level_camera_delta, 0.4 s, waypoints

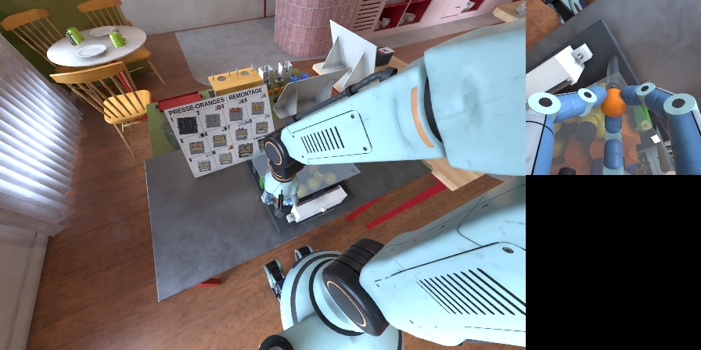R 51 509 234, 1 100 0, -80 0 60, 16, tips 0 -16 145, 14 9 144, -14 8 145. Base. Camera 1488, 0 85 53, 100 0 0

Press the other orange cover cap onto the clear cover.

R500504499500500500485t499515492i477491486m525487483 B500500500
